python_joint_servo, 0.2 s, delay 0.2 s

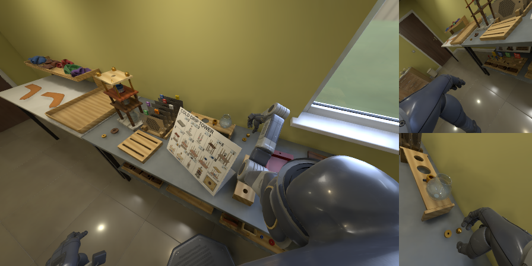R joints 38 43 18 68 8 -78 -35, 495 -583 145, 0 0 -100, 94 -34 0, 35, tips 15 22 124, 24 72 126, 7 72 125, -10 40 66, -21 40 59. L joints 69 -40 -16 134 21 -62 -48, 296 294 108, 12 4 -99, -95 -28 -13, 96, tips 15 12 123, 21 -106 124, 4 -106 125, -13 -107 122, -28 -104 102. Torso joints 610. Base. Head -26 46. Camera 105 -37 713, 63 -30 -72, -44 -90 0
right.servo_j([0.672, 0.746, 0.322, 1.191, 0.146, -1.369, -0.610])
right.gripper.move(0.035)
right.move_thumb(0.015, 0.022, 0.124)
right.move_index(0.024, 0.072, 0.126)
right.move_middle(0.007, 0.072, 0.125)
right.move_ring(-0.010, 0.040, 0.066)
right.move_little(-0.021, 0.040, 0.059)
left.servo_j([1.211, -0.703, -0.281, 2.338, 0.371, -1.088, -0.837])
left.gripper.move(0.096)
left.move_thumb(0.015, 0.012, 0.123)
left.move_index(0.021, -0.106, 0.124)
left.move_middle(0.004, -0.106, 0.125)
left.move_ring(-0.013, -0.107, 0.122)
left.move_little(-0.028, -0.104, 0.102)
torso.move(0.610)
base.move(0.000, 0.000, 0.000)
head.move(-0.450, 0.798)

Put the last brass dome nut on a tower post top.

right.servo_j([0.695, 0.784, 0.304, 1.083, 0.171, -1.308, -0.711])
right.gripper.move(0.038)
right.move_thumb(0.015, 0.021, 0.124)
right.move_index(0.024, 0.074, 0.126)
right.move_middle(0.007, 0.073, 0.125)
left.servo_j([1.211, -0.705, -0.282, 2.337, 0.370, -1.084, -0.838])
